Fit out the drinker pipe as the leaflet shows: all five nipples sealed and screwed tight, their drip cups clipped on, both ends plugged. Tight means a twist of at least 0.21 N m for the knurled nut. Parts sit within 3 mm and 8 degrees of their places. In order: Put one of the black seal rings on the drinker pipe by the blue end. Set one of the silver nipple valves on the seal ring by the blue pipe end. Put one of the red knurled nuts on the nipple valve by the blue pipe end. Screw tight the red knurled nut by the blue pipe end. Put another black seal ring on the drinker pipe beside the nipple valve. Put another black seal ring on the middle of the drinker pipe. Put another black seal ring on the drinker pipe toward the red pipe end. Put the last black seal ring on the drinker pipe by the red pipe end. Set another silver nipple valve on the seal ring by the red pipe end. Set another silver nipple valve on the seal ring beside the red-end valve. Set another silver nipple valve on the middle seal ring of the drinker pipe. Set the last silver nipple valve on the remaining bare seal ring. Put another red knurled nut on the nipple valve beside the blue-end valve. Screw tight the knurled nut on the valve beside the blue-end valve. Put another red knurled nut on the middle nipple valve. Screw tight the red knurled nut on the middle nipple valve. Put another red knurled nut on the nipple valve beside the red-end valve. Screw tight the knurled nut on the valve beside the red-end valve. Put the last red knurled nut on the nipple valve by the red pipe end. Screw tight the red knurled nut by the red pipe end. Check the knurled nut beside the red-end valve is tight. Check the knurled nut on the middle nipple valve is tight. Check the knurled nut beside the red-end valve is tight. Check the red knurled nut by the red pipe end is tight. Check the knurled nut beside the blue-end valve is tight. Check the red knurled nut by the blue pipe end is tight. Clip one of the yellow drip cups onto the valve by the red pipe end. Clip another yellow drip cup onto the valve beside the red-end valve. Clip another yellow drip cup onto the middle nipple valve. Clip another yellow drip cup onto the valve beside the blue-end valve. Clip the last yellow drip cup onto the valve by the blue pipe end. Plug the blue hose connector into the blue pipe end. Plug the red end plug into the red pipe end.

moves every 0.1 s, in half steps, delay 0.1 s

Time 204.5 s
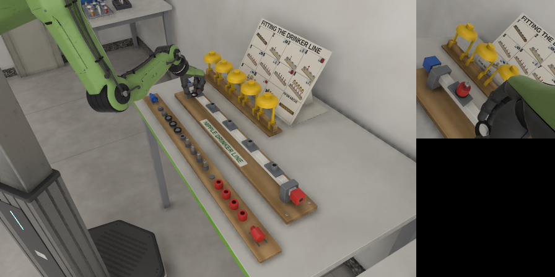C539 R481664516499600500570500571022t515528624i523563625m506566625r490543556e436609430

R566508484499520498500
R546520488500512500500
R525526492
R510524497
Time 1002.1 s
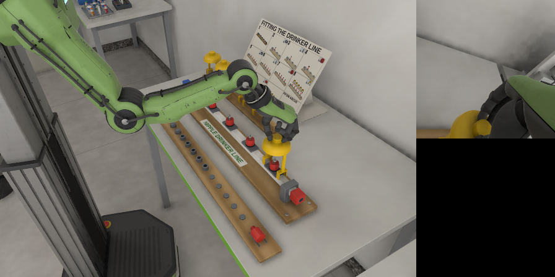C539 R543647425497600501600503497020t515528625i524563625m506563625r490543555e450611412

R500506500
R500506500
hold
hold
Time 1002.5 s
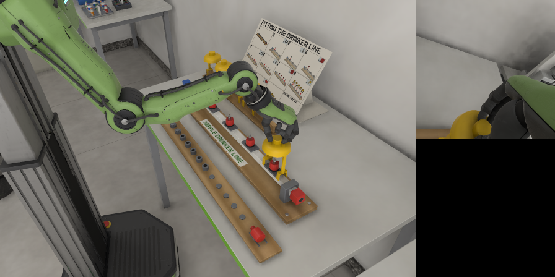C539 R543648425497600501600503497020t515528625i524563625m506563625r490543555e449611412

hold
R500502500
R500506500
R500510500
R498510501
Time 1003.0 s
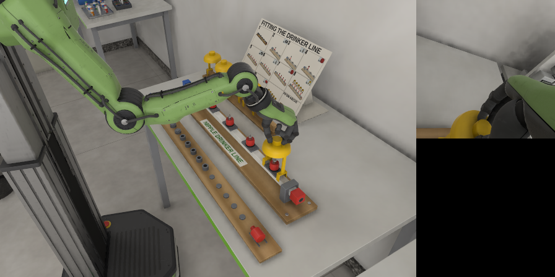C539 R543649425497600501600503497020t515528625i524563625m506563625r490543555e449611412

R498510501500500500500t500515496
R500508500
R500510500
R500510500
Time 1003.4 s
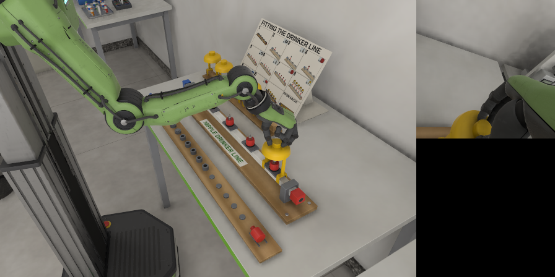C539 R543651425497600501600503497020t514528625i524563625m506563625r490543555e449611412

R500510500
R500508500
R498506501
hold
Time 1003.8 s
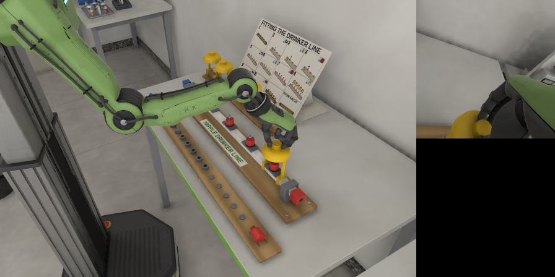C539 R543652425497600501600503497020t514528625i524563625m506563625r490543555e449611412

hold
hold
R501504497
R501506497
R501508497
